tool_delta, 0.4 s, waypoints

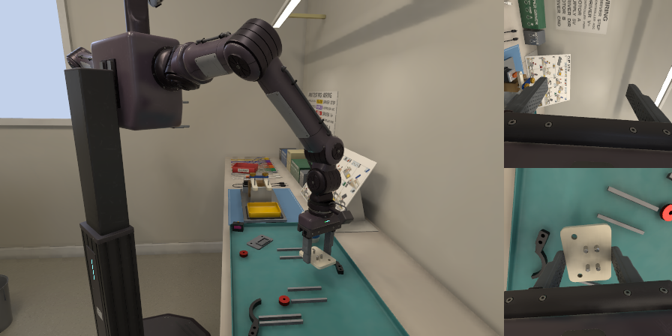R 182 412 659, 0 100 -1, -86 0 -50, 62. L -333 108 1446, 100 0 4, 0 -100 0, 110. Base. Camera 1349, 0 26 97, 100 -2 0

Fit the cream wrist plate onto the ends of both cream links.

R350497471500500459493 L500500500500500500500 B500500500
